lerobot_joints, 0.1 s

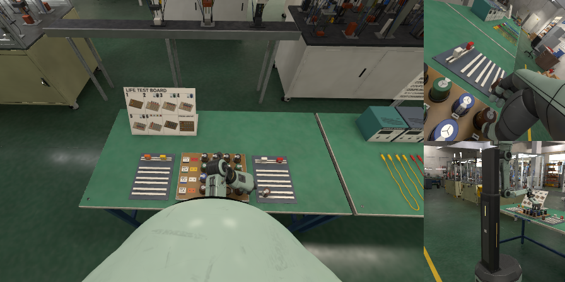R joints 3 -4 101 -37 -95 85, 447 -143 91, 0 0 -100, -4 -100 0, 45, tips 20 24 148, 31 88 150, 8 87 149, -14 48 79. Torso joints 809. Base. Head 0 55. Camera 102 0 979, 57 0 -82, 0 -100 0
{"j1.pos": 3.2, "j2.pos": -4.0, "j3.pos": 101.2, "j4.pos": -37.1, "j5.pos": -95.2, "j6.pos": 85.3, "grip.pos": 39, "thumb_x.pos": 19.6, "thumb_y.pos": 24.0, "thumb_z.pos": 148.3, "index_x.pos": 31.0, "index_y.pos": 88.4, "index_z.pos": 149.7, "middle_x.pos": 7.6, "middle_y.pos": 87.5, "middle_z.pos": 149.2, "ring_x.pos": -13.5, "ring_y.pos": 48.4, "ring_z.pos": 79.5, "t1.pos": 809.1, "forward.pos": 0.0, "left.pos": 0.0, "turn_left.pos": 0.0, "pan.pos": 0.0, "tilt.pos": 55.0}

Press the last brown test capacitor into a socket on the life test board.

{"j1.pos": 6.7, "j2.pos": -2.6, "j3.pos": 103.4, "j4.pos": -37.3, "j5.pos": -98.3, "j6.pos": 83.5, "grip.pos": 39, "thumb_x.pos": 19.7, "thumb_y.pos": 23.7, "thumb_z.pos": 148.3, "index_x.pos": 30.7, "index_y.pos": 88.2, "index_z.pos": 149.7, "middle_x.pos": 7.6, "middle_y.pos": 87.6, "middle_z.pos": 149.1, "ring_x.pos": -13.5, "ring_y.pos": 48.3, "ring_z.pos": 79.6, "t1.pos": 809.1, "forward.pos": 0.0, "left.pos": 0.0, "turn_left.pos": 0.0, "pan.pos": 0.0, "tilt.pos": 55.0}
